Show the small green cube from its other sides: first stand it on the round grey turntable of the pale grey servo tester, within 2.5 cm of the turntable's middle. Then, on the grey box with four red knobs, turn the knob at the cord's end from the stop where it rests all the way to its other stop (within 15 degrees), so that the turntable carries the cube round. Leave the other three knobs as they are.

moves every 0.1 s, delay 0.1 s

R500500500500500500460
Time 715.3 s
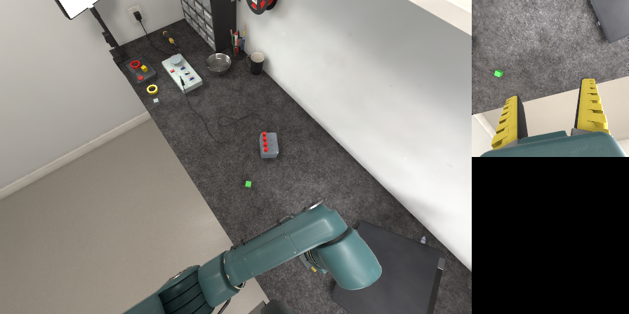C569 R544640237500600500556500417092e476605217

R497500506500498500500
R492499514500495500500
R486498525500490500500
R480497536500486500500
R477496543500484500500
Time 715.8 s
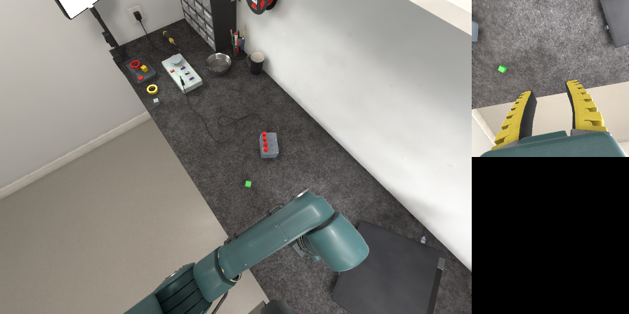C569 R540640245500600500565500424053e474605218

R475496545500482500500
R475496546501482501500
R474496546501482501500
R475496546501482500500
R474496546500482500500
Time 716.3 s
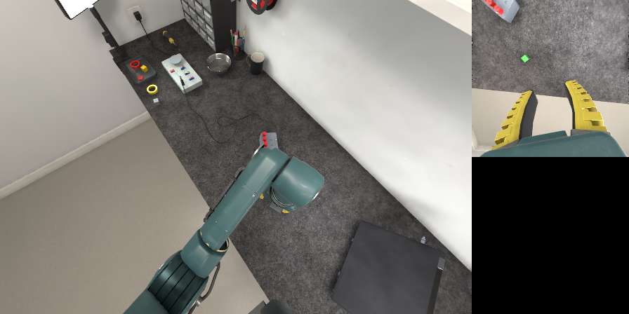C569 R526637269500600500586499449053e472604224

R475496546500482501500
R477496544501483501500
R481497536501486501500
R485498526501490500500
R492499515501494500500
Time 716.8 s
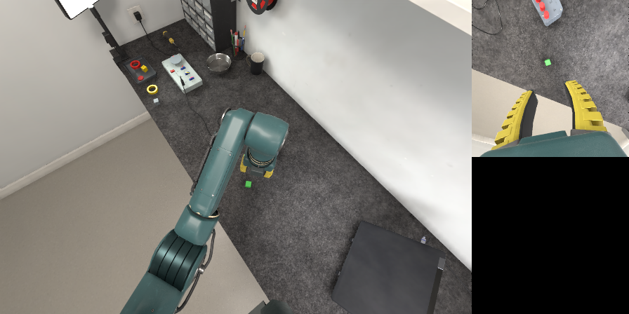C569 R514635291500600499597500477053e471601235

R497499506
hold
R500500500
hold
R500502500
R500505500e500504500
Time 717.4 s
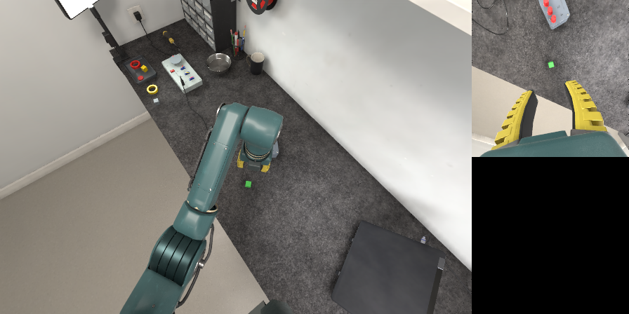C569 R513635294500600500598500480053e471601237

R500510500e500509500
R500516500e500514500
R500520499e500517499
R500521499e500518499
R500518500e500517500
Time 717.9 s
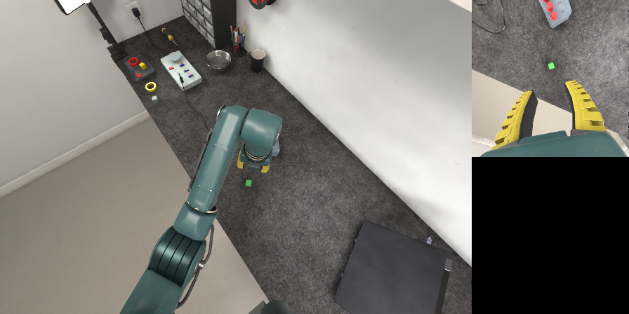C569 R513637294500600500598500480053e471600236

R500516500e500516500
R500516500e500516500
R500516500e500516500
R500515500e500516501
R500515500e500516501
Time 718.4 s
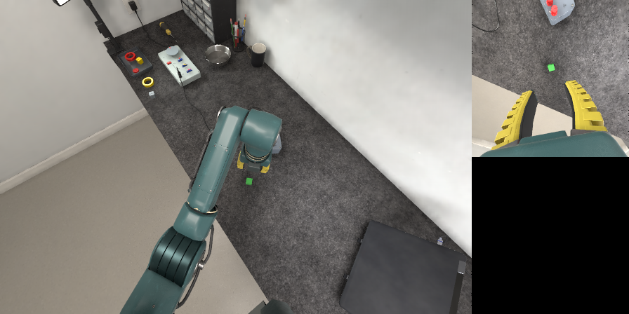C569 R513637294500600500598500480053e471601236

R500517500e500516500
R500517500e500515500
R500514500e500514500
R500513500e500514501
R500513500e500514501
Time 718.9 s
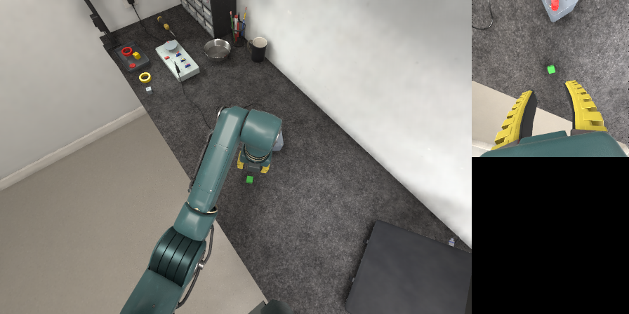C569 R513638294500600500598500480053e471601236

R500515500e501515501
R500516500e500516500
R500516500e500516500
R500515500e500515500
R500514500e501515501
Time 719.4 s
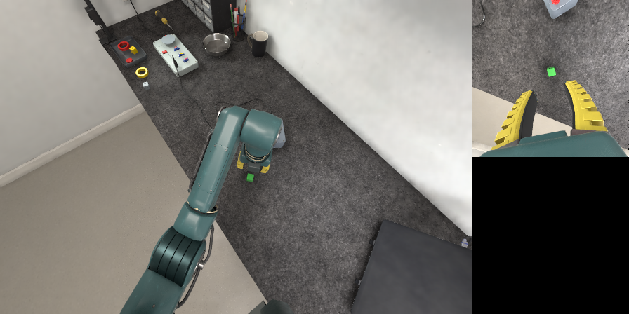C569 R513638294500600500598500480053e471601236

R500515500e501516501
R500517500e500516501
R500515500e500515500
R500515500e500515501
R500516500e500516500
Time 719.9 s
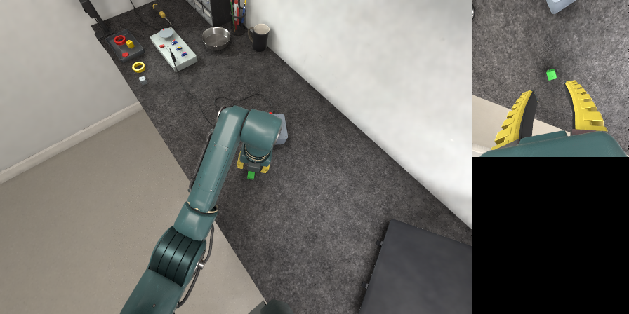C569 R513637294500600500598500480053e471601236

R500516500e500515501
R500515500e500514500
R500513500e500513501
R500513500e500514501
R500514500e500515501
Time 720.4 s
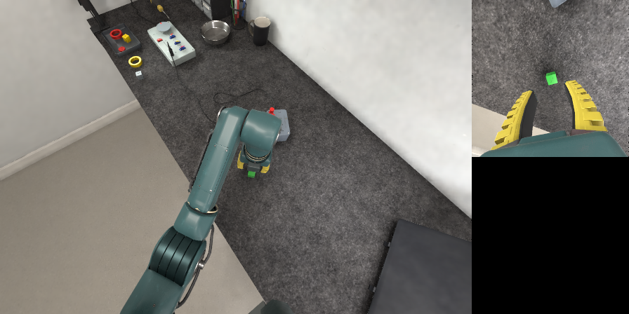C569 R513638294500600500598500480053e471601236

R500513500e500515501
R500510500e501513501
Re501508501
R500501500
hold
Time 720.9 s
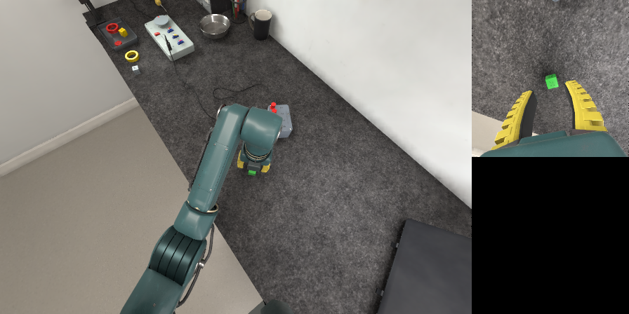C569 R513636294500600500598500480053e471601237

hold
hold
R501510499
R503519498
R503525498499499500500
R502526499
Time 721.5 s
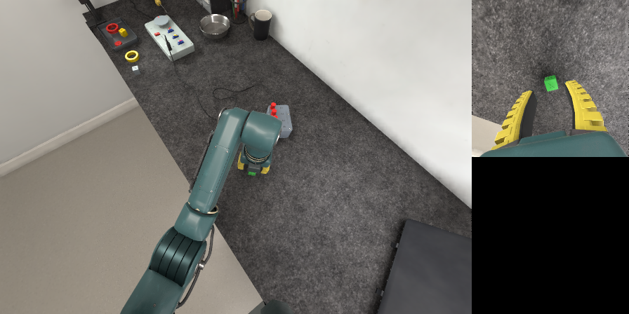C569 R513640294500600500598500480053e471603236

R500522500
R500516499
R500508500
hold
hold
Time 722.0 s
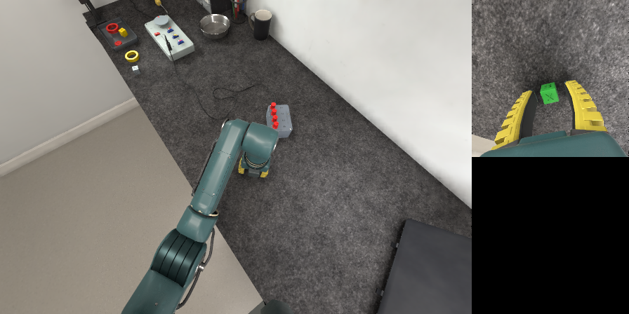C569 R514650293500600499598500481053e470605235

R500500500500500500463
hold
hold
hold
hold
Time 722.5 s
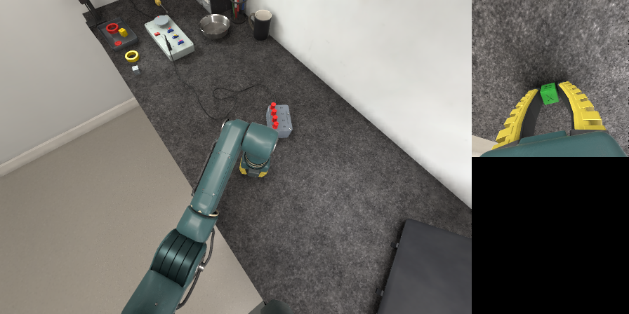C569 R514650294500600499598500481025e470605235

hold
hold
R500500500500500500493
R500500500500500500504
hold
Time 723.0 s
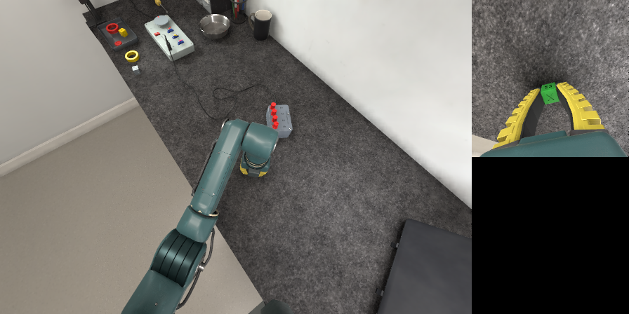C569 R514649294500600499598500481023e470605235

hold
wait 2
R500490500
R500478500500501500500
R500464503500506500500
R500455508500511500500
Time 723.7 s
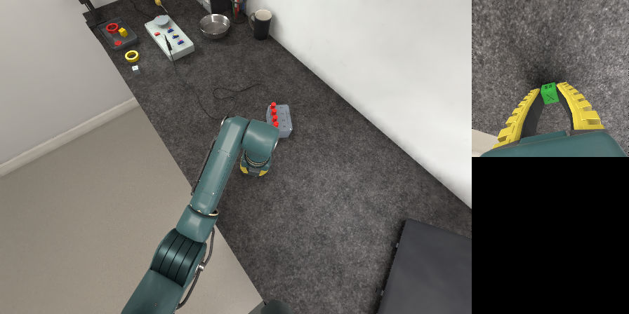C569 R514645293500600500598500481023e471604235

R499452519500514500500
R498456529500515501500
R497464539500515501500
R497474547501515500500
R497481551501515499500
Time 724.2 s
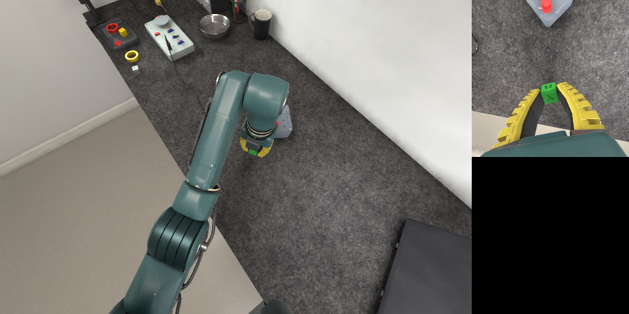C569 R513622305499600499590500457023e474588247

R497485552501514499500
R497488553501514500500
R498489550502514500500
R498491539502511499500e502476527
R498494526502507499500e501485519
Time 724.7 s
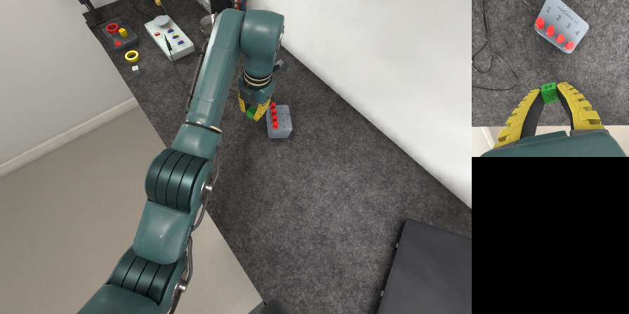C569 R512614333499600499575500434023e477571269

R499498513e500494510
R500500505501501500500
hold
hold
hold
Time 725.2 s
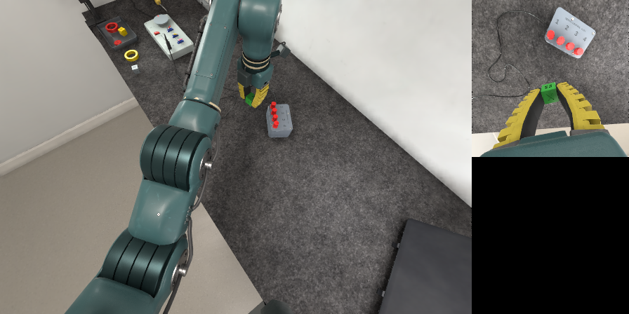C569 R511611340500600500570500429023e477565274

B500503500
B500509500
B500516500
B499523500
B499529500
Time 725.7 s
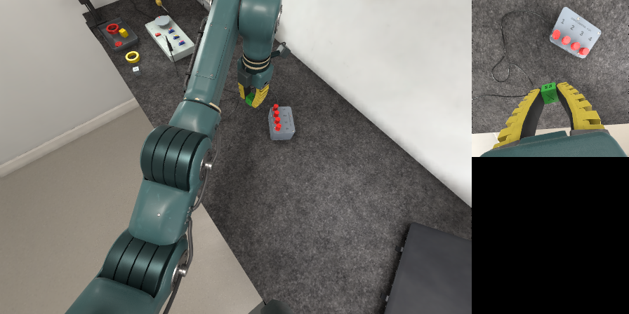C569 R511611340500600500571500429023e478565273

B500535499
B500540499
B499546499
B498551500
B499555500
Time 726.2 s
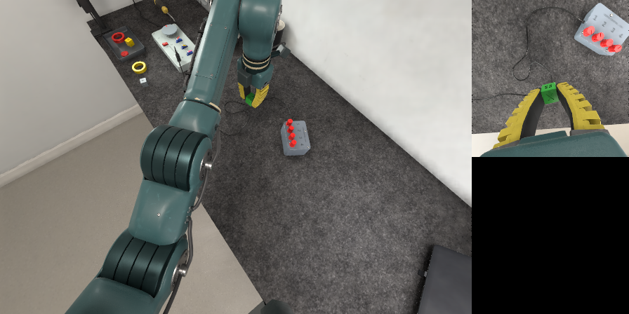C569 R511611340500600500571500429023e479565272

B499559500
B499563499
B499566499
B498569499
B498571499
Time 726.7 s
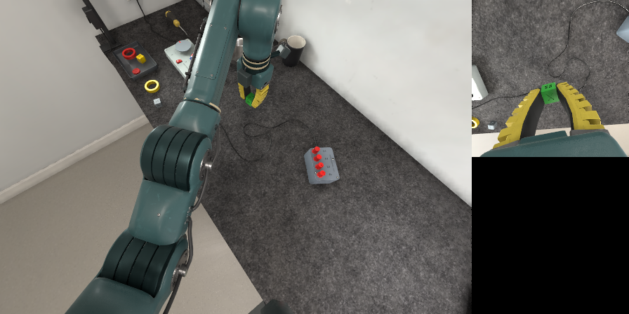C569 R511611340500600500571500429023e479566271

B499572499
B499573499
B498573500
B498573500
R500500500 B498572499
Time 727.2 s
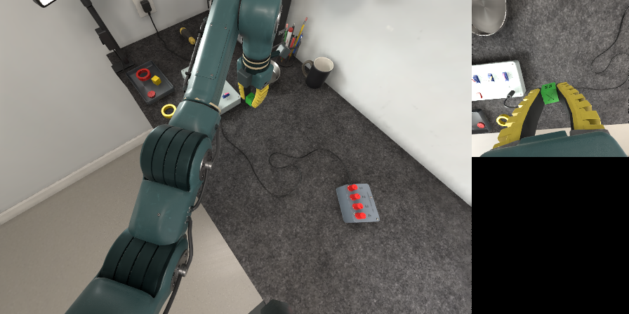C569 R511611340500600500571500429023e479565271

B498570499
B498567499
B499565499
B499562499
B498558500
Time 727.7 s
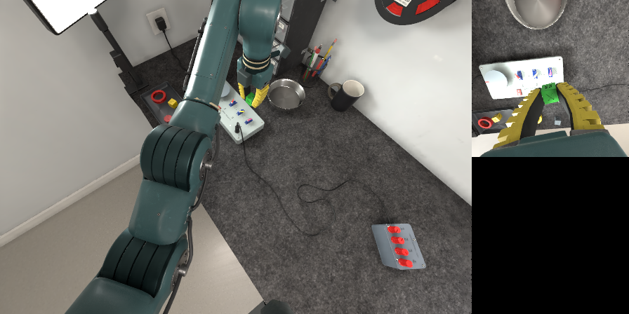C569 R511611340500600500571500429023e479565272

B498554500
B499549500
B499544499
B499539499
B499533500
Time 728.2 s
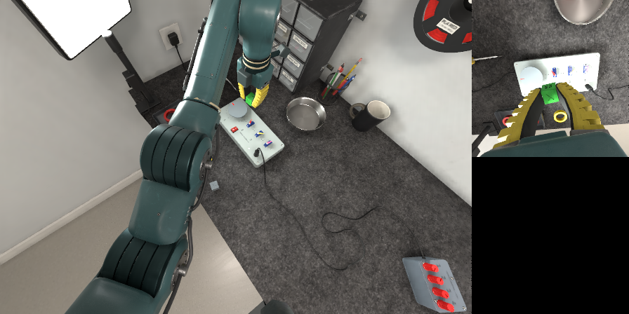C569 R511611340500600500571500429023e478565273

B499526500
B499520500
B500514500
B500507500
hold
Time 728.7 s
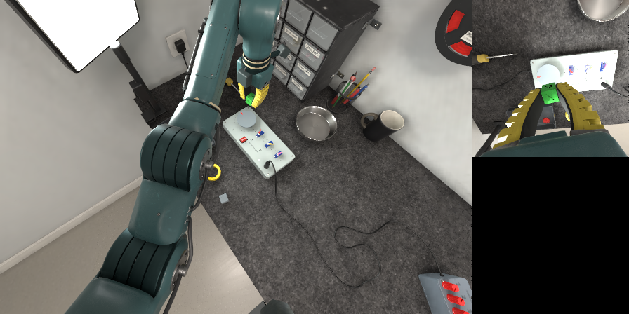C569 R511611340500600500571500429023e477565274

hold
hold
hold
hold
hold
hold
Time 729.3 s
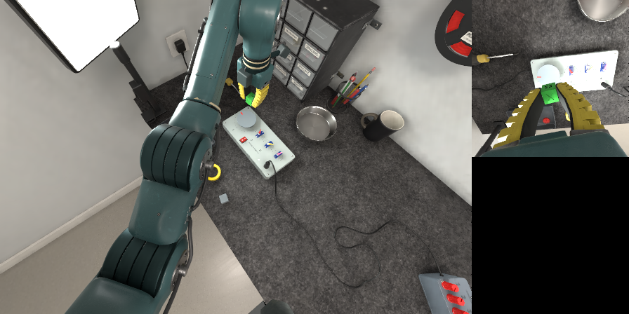C569 R512611340500600500571500429023e477565274

R499508500
R498518500
R496529500
R495535501
R496537501
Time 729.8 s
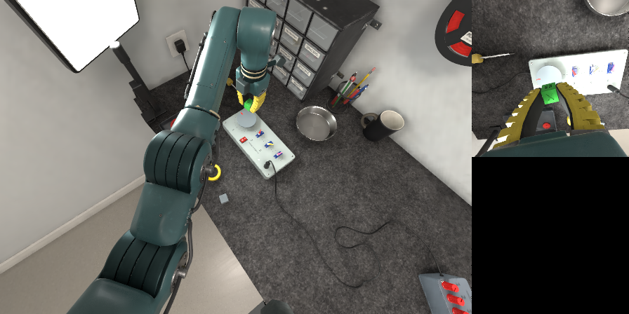C569 R510620340500600500571500429023e477569274

R498534501
R500525500
R500516500
R500511500
R500508500
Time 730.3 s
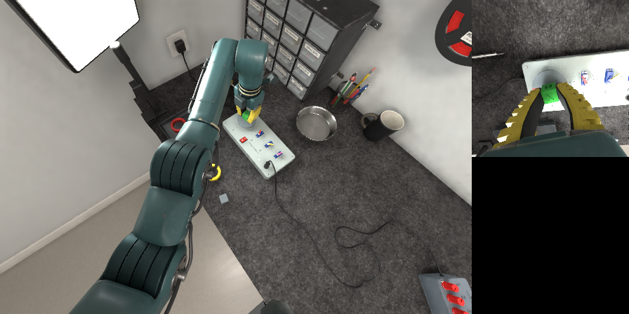C569 R509634340500600500571500429023e476576273

R500504500
hold
hold
R500501500500500500526
hold
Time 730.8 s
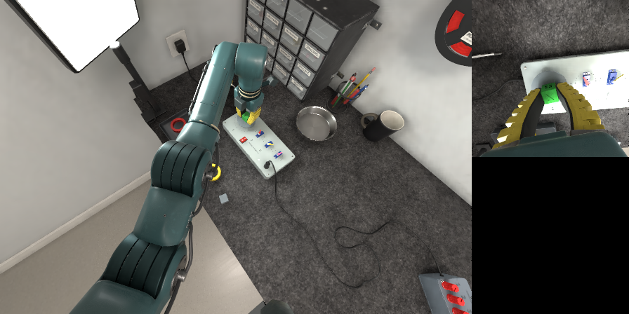C569 R509636340500600500571500429023e476577273

hold
hold
hold
hold
R500494500
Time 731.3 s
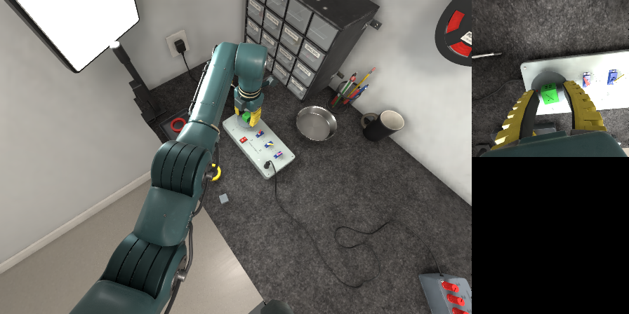C569 R509636340500600500571500429047e476577273

R500485500
R502473499
R505462497
R514460491
R526466484499500500500
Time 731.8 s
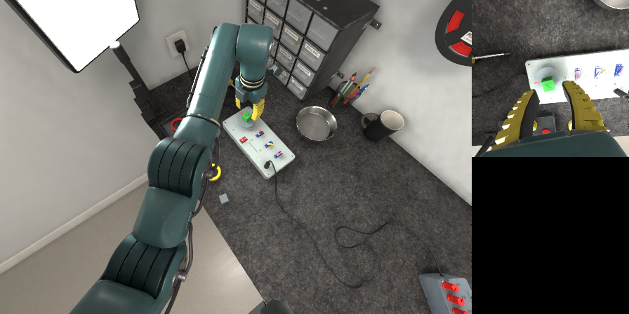C569 R511623339500600501571501429047e476573273

R535477476
R540487473
R542495471
R543497471
R543498471
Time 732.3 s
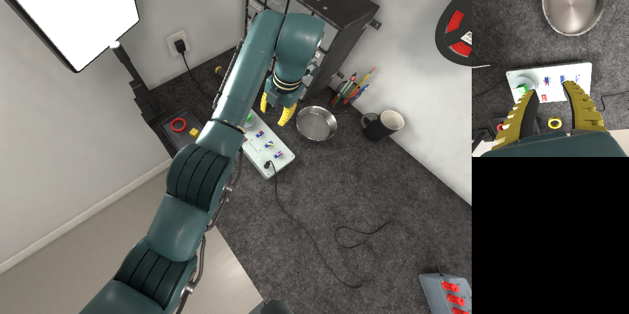C569 R531614326500600500571500429047e485571268

R543498471
R543498471
R543497471500499499500
R543497471
R543498471
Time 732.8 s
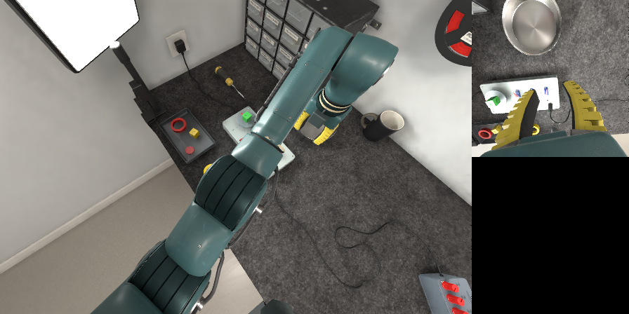C569 R554612310500600500571500430047e498569262

R542498472
R540497473e524489492
R534497477e522488494
R525498483e516490496
R515499491
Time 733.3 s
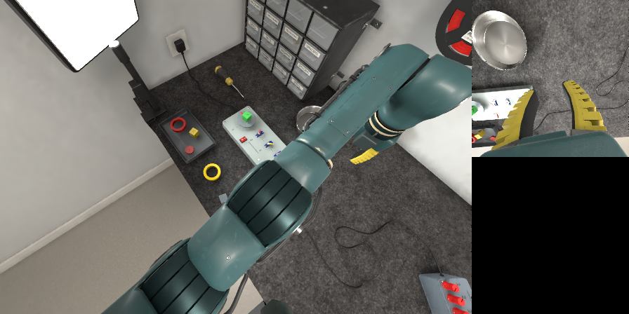C569 R575611295500600500571500430047e511563257

R506501497
hold
hold
B500499500
B500495500
B500486500
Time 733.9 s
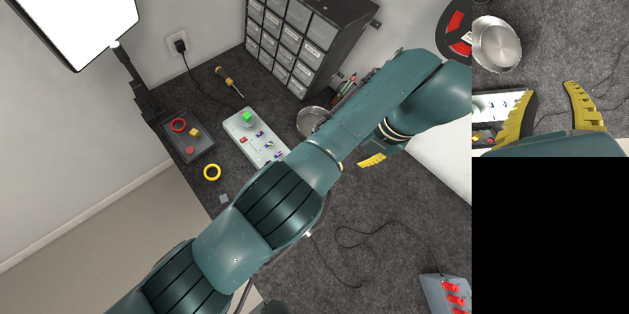C569 R578611294500600500571500430047e513561256

B501476500
B502466500
B501457500
B501450501
R500500498 B502443501
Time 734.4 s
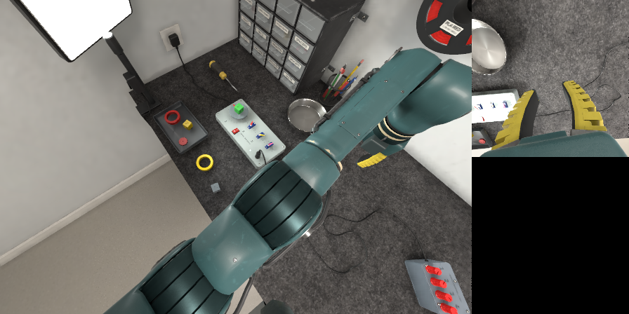C568 R578611294501600500571500430047e513562256

B502438500
B502435500
B502433501
R500500500 B502431501
B502432500
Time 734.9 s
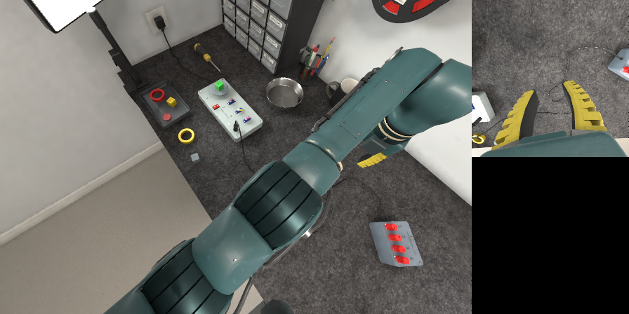C569 R578611294500600500571500430047e513561256

B501434500
B501438501
B502444501
B502450500
B501457500
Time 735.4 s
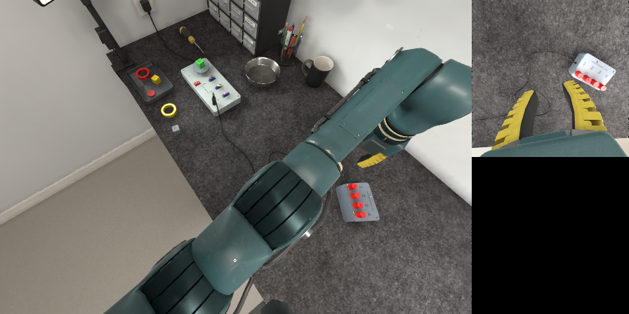C569 R578611294500600500571500430047e513562257

B500466500
B500475500
B501485500
hold
hold
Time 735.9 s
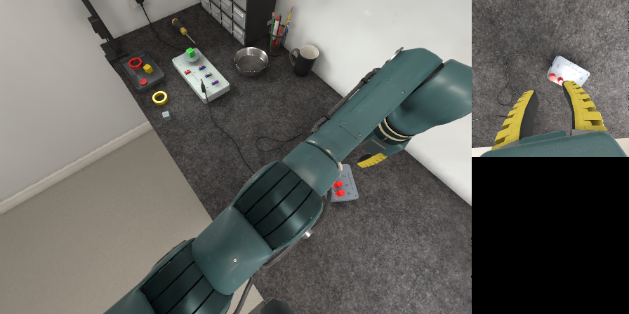C569 R578611294500600500571500430047e513562257

hold
hold
hold
hold
R500501500500500500487
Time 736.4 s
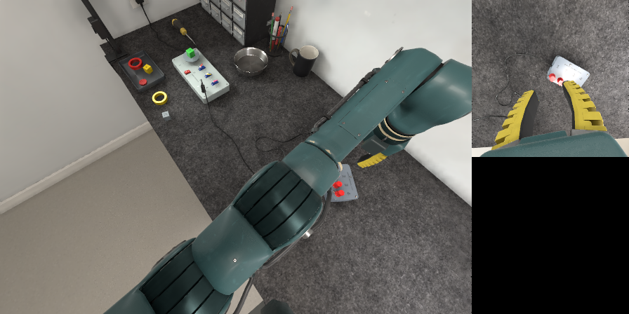C569 R578611294500600500571500430047e513562256

R501509500
R501518499
R502529498
R503535498
R502535499500499500500
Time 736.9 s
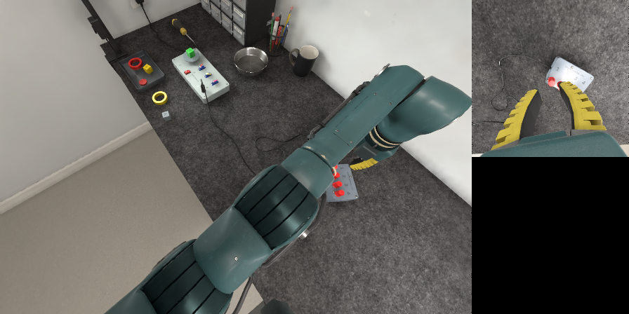C569 R578620293500600500571500430035e513565256

R501530500
R501523500
R501516500
R500512500
R500511500
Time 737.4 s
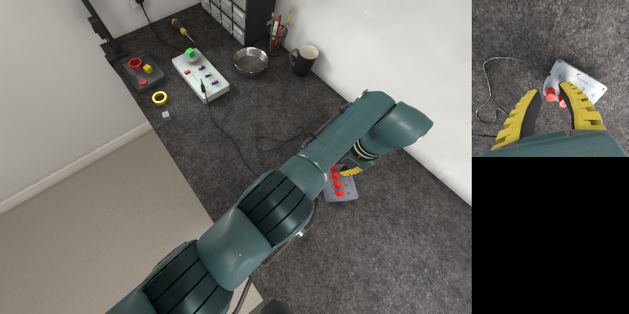C569 R579634293500600500572500430035e514570256

hold
hold
R500500501
R500501500500500500475
R500500500
